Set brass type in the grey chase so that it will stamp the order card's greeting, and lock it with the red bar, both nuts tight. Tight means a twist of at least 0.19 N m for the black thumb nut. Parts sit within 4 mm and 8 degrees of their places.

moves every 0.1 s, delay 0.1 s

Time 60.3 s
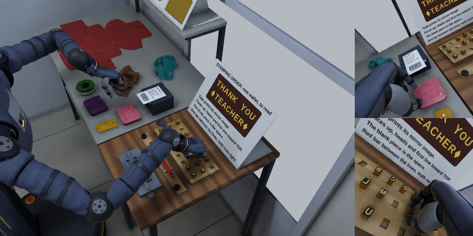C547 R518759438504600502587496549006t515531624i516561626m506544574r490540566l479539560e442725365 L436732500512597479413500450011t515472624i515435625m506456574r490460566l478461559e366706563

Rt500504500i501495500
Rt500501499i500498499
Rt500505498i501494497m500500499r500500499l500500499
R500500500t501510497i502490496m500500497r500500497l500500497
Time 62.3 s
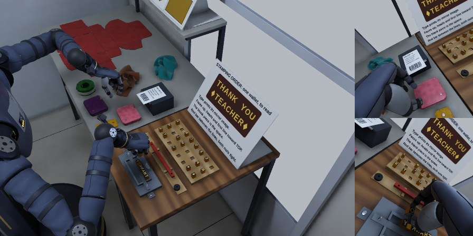C547 R464750435504600502587495549003t515533624i516559625m506545563r490542556l478541551e432725345 L436732500512597479413500450011t515472624i515435625m506456574r490460566l478461559e366706563

R494515497
R500510498
hold
hold
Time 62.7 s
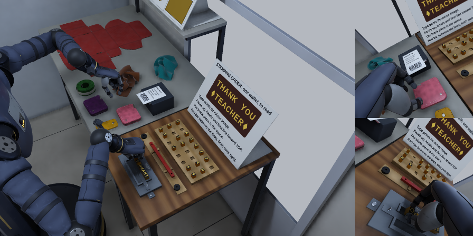C547 R461755434503600502587496549003t516534624i516559625m506545563r490543556l478542551e430726342 L436732500512597479413500450011t515472624i515435625m506456574r490460566l478461559e366706563

hold
R500502499500499500500
R501504498
R501504499
R501503500
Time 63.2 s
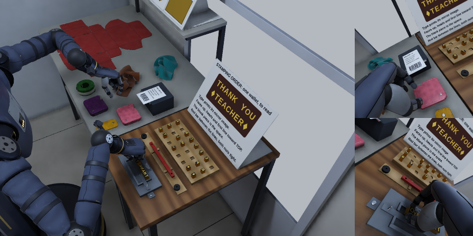C547 R462756434503600502587496550003t516534624i516559625m506545563r490543556l478542551e429726342 L436732500512597479413500450011t515472624i515435625m506456574r490460566l478461559e366706563

R501504500
R500504500
hold
hold
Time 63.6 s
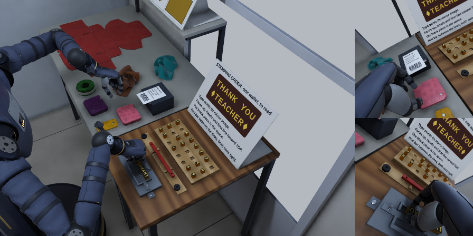C547 R462758434503600502586496550003t516534624i516559625m506545563r490543556l478542551e429727341 L436732500512597479413500450011t515472624i515435625m506456574r490460566l478461559e366706563

hold
R500501500t500505498i501495498
Rt500501500i500499500
Rt500498500i500502500
R500499500t500497500i499503500
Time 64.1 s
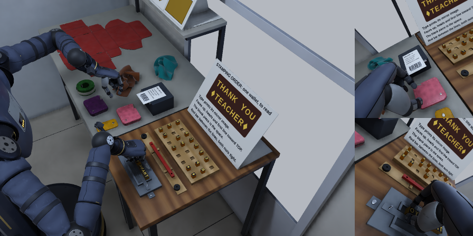C547 R462758434503600502586496550005t516532624i516560625m506545563r490543556l478542551e429727341 L436732500512597479413500450011t515472624i515435625m506456574r490460566l478461559e366706563

R500496500t500497500i499503500
R500492500
R504486502t500499500i500502500m500499504r500498504l500499503
R512482505i500502500
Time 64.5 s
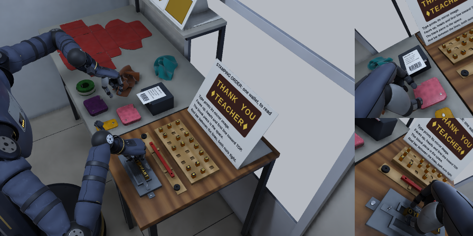C547 R462756434503600502586496550009t515530624i515563626m506545563r490543556l478542551e429726342 L436732500512597479413500450011t515472624i515435625m506456574r490460566l478461559e366706563

R526486511m500499508r500498507l501498506
R539493517m500500505l500499503
R546498520m500500503
R548500521m500500502r500500502l500500502
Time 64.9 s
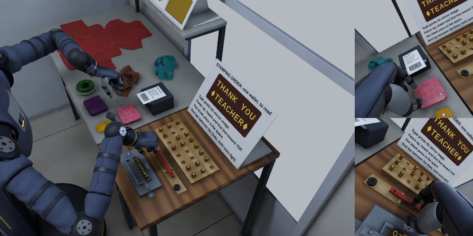C547 R475751440503600502586496550010t515530624i515565626m507544570r490541563l478540556e434726349 L436732500512597479413500450011t515472624i515435625m506456574r490460566l478461559e366706563

R547501520m500500502r500500502
R543503518r500500502
R532508514m500500502r500500502l500500502
R521513509m500500502
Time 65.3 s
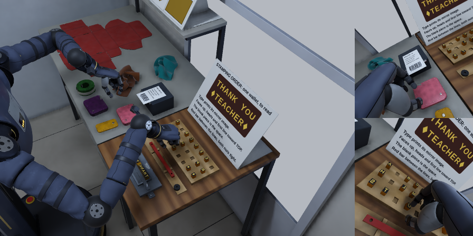C547 R495752448503600502586497550010t515530624i515565626m507544572r490541565l478540558e441726362 L436732500512597479413500450011t515472624i515435625m506456574r490460566l478461559e366706563

R510514504l501500501e500502504
R502513501
R500510499500501499500
R500508499
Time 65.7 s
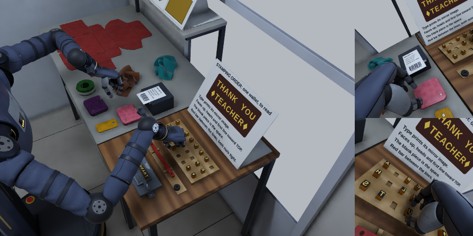C547 R499757449503600502587496550010t515530624i515565626m507544574r490541566l479540559e441727365 L436732500512597479413500450011t515472624i515435625m506456574r490460566l478461559e366706563

hold
hold
hold
R499500500t499504500i500495500
hold
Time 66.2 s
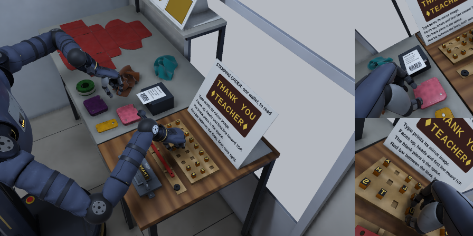C547 R499759449504600502587496549010t515530624i515565626m507544574r490541566l479540559e441728365 L436732500512597479413500450011t515472624i515435625m506456574r490460566l478461559e366706563

Rt500504500i501494500
Rt500504500i501494500
Rt500501500i500497499
Rt501505498i501493497m500500499r500500499
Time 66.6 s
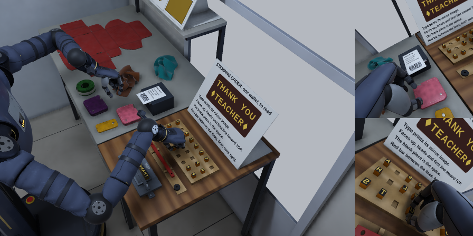C547 R499759449504600502587496549004t515533625i516560626m507544574r490541566l479540559e441728365 L436732500512597479413500450011t515472624i515435625m506456574r490460566l478461559e366706563

Rt501510497i502490496m500500497r500500497l500500497
Rt502513496i502489496
R499495500m500500497r500500497
R499485500t501512496m500500497r500500497l501500498
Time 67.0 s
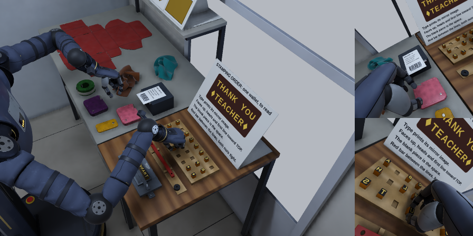C547 R499759449503600502587496549003t515533624i516558625m507544571r490541563l479540557e441728365 L436732500512597479413500450011t515472624i515435625m506456574r490460566l478461559e366706563

R492478498m500500497l501501498
R479476494m500500497r500500497l501501498
R466480490m500500497r500500497l500500498
R455490486
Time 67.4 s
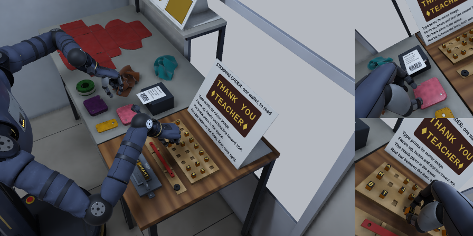C547 R493750448504600502587495549003t515533624i516558625m507544568r490541560l479541554e441725363 L436732500512597479413500450011t515472624i515435625m506456574r490460566l478461559e366706563

R449498485m500500497r500501497l500500498
R448500485e489499475
R451503485e489499478
R456508485m500501498r499501499l500501499
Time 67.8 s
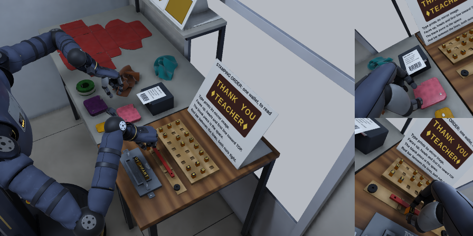C547 R471748441505600502587495549003t515533624i516558625m507544564r490541557l479540552e437726353 L436732500512597479413500450011t515472624i515435625m506456574r490460566l478461559e366706563

R469512489
R486516493
R497514497t502511497r500501499l500501499
R500508499
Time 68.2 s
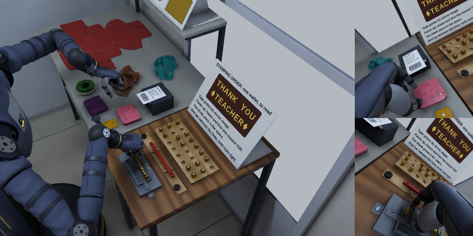C547 R460754437504600502587496549003t515533624i516558625m507545563r490542557l478541551e432727346 L436732500512597479413500450011t515472624i515435625m506456574r490460566l478461559e366706563

hold
hold
hold
R501500499499501501500
R501501498499502502500
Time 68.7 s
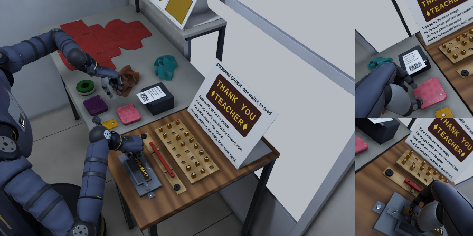C547 R460755437504600502587496550003t515533624i516558625m507545563r490543556l478542551e431728345 L436732500512597479413500450011t515472624i515435625m506456574r490460566l478461559e366706563

R501502499
R500503499
R500503500
R501503501
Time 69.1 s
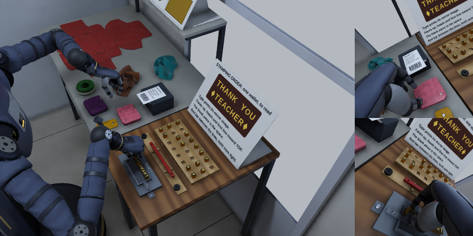C547 R460756437502600501588498548003t515533624i516558625m507545563r490543556l478542551e431728346 L436732500512597479413500450011t515472624i515435625m506456574r490460566l478461559e366706563

R501504501
R500504500
hold
hold
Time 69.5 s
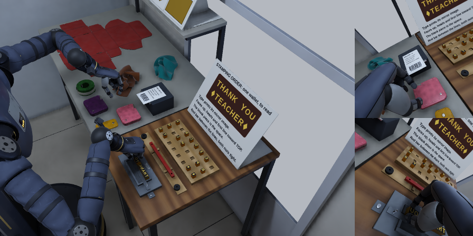C547 R460758437502600501588498548003t515533624i516558625m507545563r490543556l478542551e430729346 L436732500512597479413500450011t515472624i515435625m506456574r490460566l478461559e366706563

hold
R500500500t501506498i501495498
R500501500t500501500i500499500
R500500500t500498500i500501500
Rt500497500i500503500
R500496500t500497500
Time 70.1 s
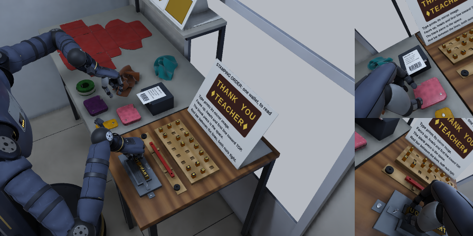C547 R460758437502600501588498548005t515532624i516560625m507545563r490543556l478542551e430729346 L436732500512597479413500450011t515472624i515435625m506456574r490460566l478461559e366706563

R500492500
R505486499t500499500i499502500m500499503r500499502l500499502
R513482497i499502500m500500504r500499504l500499503
R529486493500500499500i499502500m499499508r500497505l501498506
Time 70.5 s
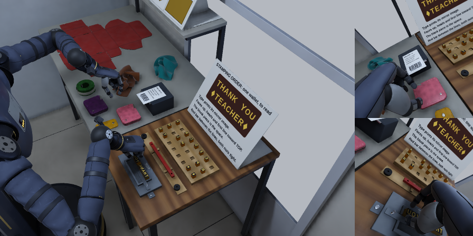C547 R461754437502600501588498548009t515529624i516562625m507545563r490542556l478542551e431728346 L436732500512597479413500450011t515472624i515435625m506456574r490460566l478461559e366706563

R543493490501499498500r500499506l500499503
R550498488502499497500m499501504 L500500500
R552500487503500496500m500500502r500500504l500500502
R552500488502500496500m500500502
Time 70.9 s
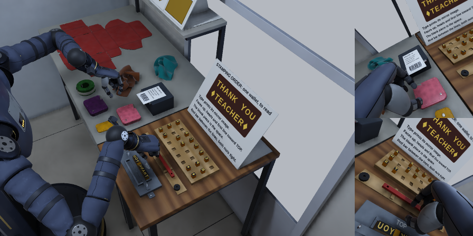C547 R478751433504600502587495549010t515529624i515564625m506544571r490540563l478540556e432724344 L436732500512597479413500450011t515472624i515435625m506456574r490460566l478461559e366706563

R552500488502499496500m500500502r500500502e505494503
R551501488502499496500m500500502l500500502e506495505
R547503489502500497500m500500502r500500501e506498508
R536508492
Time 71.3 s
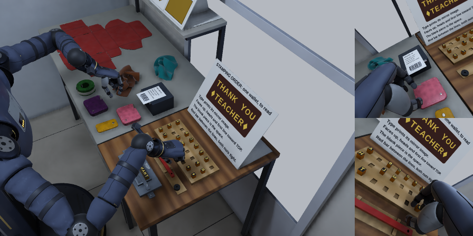C547 R499751428509600505586490549010t515529624i515564625m506544572r490540565l478540557e434722345 L436732500512597479413500450011t515472624i515435625m506456574r490460566l478461559e366706564

R524513495l501499501
R511514498
R503512500
R500510500500500499500
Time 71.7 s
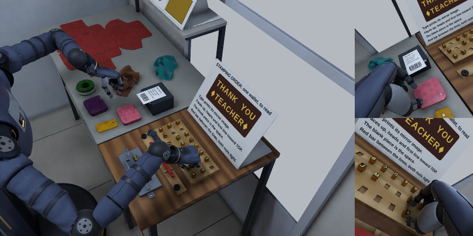C547 R513755425510599506586488549010t515529624i515564625m506544574r490540566l479539559e436723349 L436732500512597479413500450011t515472624i515435625m506456574r490460566l478461559e366706564

R499508500
hold
R500501500
hold
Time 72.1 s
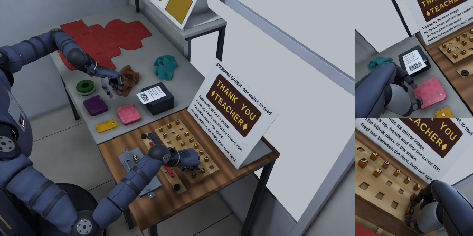C547 R513759425511599506586487549010t515529624i515564625m506544574r490540566l479539559e435724349 L436732500512597479413500450011t515472624i515435625m506456574r490460566l478461559e366706564

hold
Rt500503500i500497500
Rt500504500i500496500
Ri500496500
Rt500504500i501495500
Rt500499500i501495500
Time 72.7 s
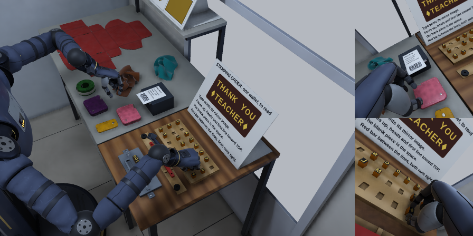C547 R513759425511599506586487549005t515532624i515561625m506544574r490540566l479539559e435724349 L436732500512597479413500450011t515472624i515435625m506456574r490460566l478461559e366706564

Rt500500499i500499500
Rt500505498i500496498m500500499r500500499l500500499
Rt501511497i501492497m500500497r500500497l500500497
R500498500t501513497i502490496
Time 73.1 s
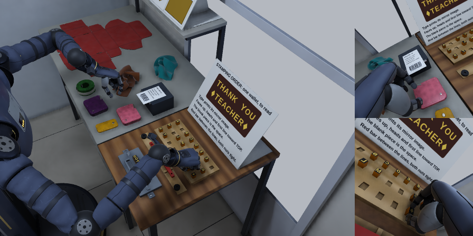C547 R513759425511599506586487549004t515532624i516559625m506544574r490540566l479539559e435724349 L436732500512597479413500450011t515472624i515435625m506456574r490460566l478461559e366706564

R499491500m500500497r500500497
R497483500m500500497r500500497l501501498
R488478497i501490497m500500497l501501498
R476478493m500500497r500500497l501501498
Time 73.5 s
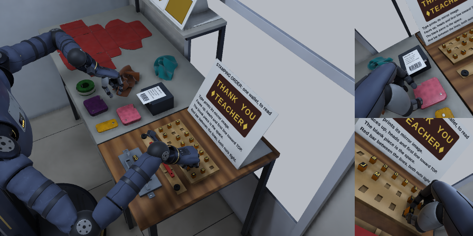C547 R512754424511599506586487549003t515534624i516559625m506544570r490540562l479540556e435723348 L436732500512597479413500450011t515472624i515435625m506456574r490460566l478461559e366706564

R463485490m500500497r500500497l500500498
R455494488
R451499486m500500497r500501497l500500498
R451500486
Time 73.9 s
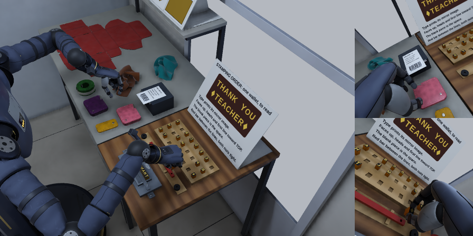C547 R495748420512599506586487549003t515534624i516559625m506544567r490540559l479540553e430719338 L436732500512597479413500450011t515472624i515435625m506456574r490460566l478461559e366706564

R451500487
R452501487m500501497r499501499l500501499e478477472
R457505488
R465510489
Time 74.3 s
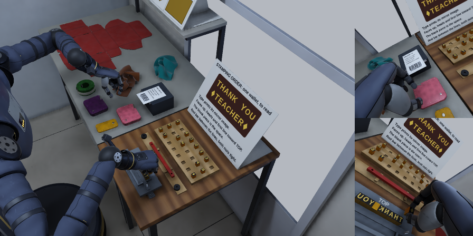C547 R474749414512599506586487549003t515534624i516559625m506545564r490541557l479541552e420712325 L436732500512597479413500450011t515472624i515435625m506456574r490460566l478461559e366706564

R481514492t502511497r500501499l500501499
R494515495
R500510498
hold
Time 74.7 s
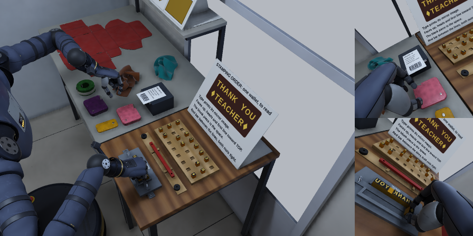C547 R467754411511599506586487549003t515534624i516559625m506545562r490542556l478542551e414707319 L436732500512597479413500450011t515472624i515435625m506456574r490460566l478461559e366706564

hold
hold
R500502499499500502500
R500504499499500503500
R500504499499500502500
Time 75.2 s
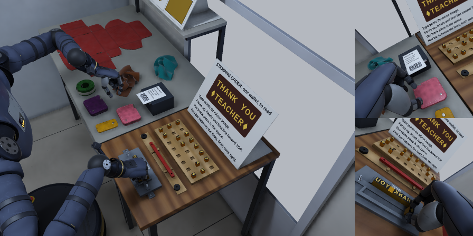C547 R467755411510599506586489549003t516534624i516559625m506545562r490542556l478542551e414707319 L436732500512597479413500450011t515472624i515435625m506456574r490460566l478461559e366706564

R499504498
R499504498
R499503499
R500502500
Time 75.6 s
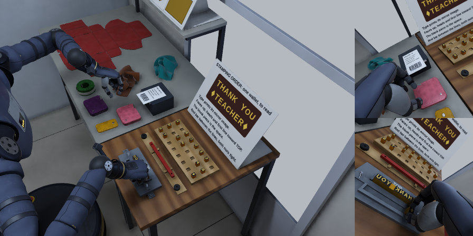C547 R467757410508600505586491549003t516534624i516559625m506545562r490542556l478542551e414708319 L436732500512597479413500450011t515472624i515435625m506456574r490460566l478461559e366706564

hold
hold
hold
R499500500t500505498i501494498
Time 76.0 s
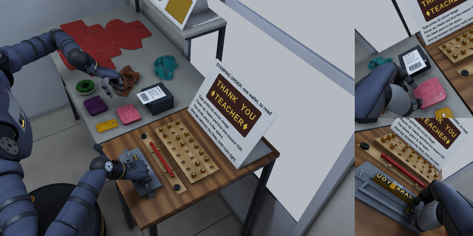C547 R467758410508600505586491549003t516534624i516559625m506545562r490542556l478542551e414708320 L436732500512597479413500450011t515472624i515435625m506456574r490460566l478461559e366706564

Rt500499500i500499500
Rt500498500i500501500
R499499500t500497500i499503500
R499496500t500497500i499503500
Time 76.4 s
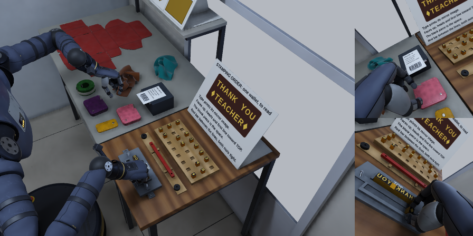C547 R467758410508600505586491549005t515533624i516560626m506545562r490542556l478542551e414708319 L436732500512597479413500450011t515472624i515435625m506456574r490460566l478461559e366706564

R500492500i500503500
R503487505
R505484512m500500502r500499502l500499501
R511487525m500497504r500497503l501498505
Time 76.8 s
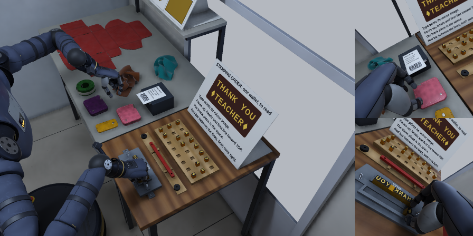C547 R467755410508600505586491549009t515530624i515563626m506545562r490542556l478542551e415708320 L436732500512597479413500450011t515472624i515435625m506456574r490460566l478461559e366706564

R515493537m500499505r500499506l500499503
R518498544500500499500m500499508r500499504l501498506
R519500547r500500503
R518500547501500499500m500500505r500500502
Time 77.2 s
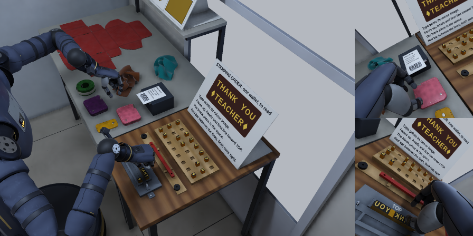C547 R473751426508600505586490549009t515530624i515564626m507544568r490540561l478540555e426721334 L436732500512597479413500450011t515472624i515435625m506456574r490460566l478461559e366706564

R518499546501500498500r500500502l500500502e523514547
R518499546m500500502r500500502e521509546
R518500546r500500502
R517502544501500499500r500500502
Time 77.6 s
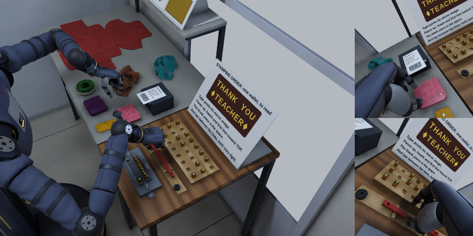C547 R481750446510599506586489549009t515530624i515564626m507543573r490540564l478539559e437728356 L436732500512597479413500450011t515472624i515435625m506456574r490460566l478461559e366706563

R516503541501500498500
R512507530
R507512519m500500501
R504514508
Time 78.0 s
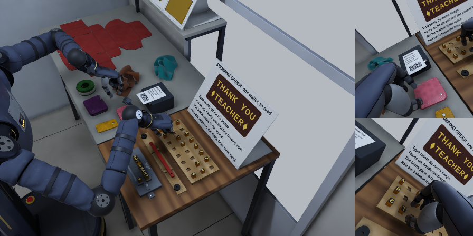C547 R488752463511599506586488549009t515530624i515564626m507543574r490540566l478539559e442730373 L436732500512597479413500450011t515472624i515435625m506456574r490460566l478461559e366706563

R501513502
R500510500
R500507499
R500504499
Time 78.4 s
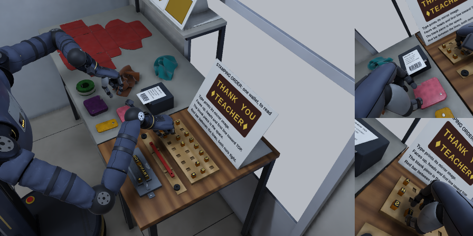C547 R489758466511599507586487549009t515530624i515564626m507543574r490540566l478539559e441732375 L436732500512597479413500450011t515472624i515435625m506456574r490460566l478461559e366706564

hold
hold
Rt500503500i500495500
Rt500504500i500494500
Rt500504500
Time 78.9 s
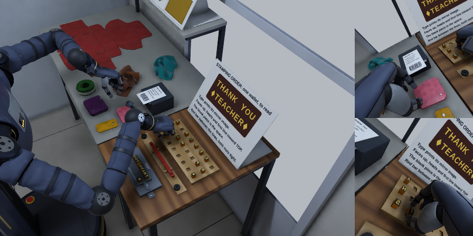C547 R489759466511599507586487549009t515530624i515564626m507543574r490540566l478539559e440733375 L436732500512597479413500450011t515472624i515435625m506456574r490460566l478461559e366706564

Rt500501500i501494500
R500499500t500502500i501496499
R500492500t500506498i501492497m500500498r500501499l501500499
R499484498t501512496i502489495m500500497r500500497l501500497
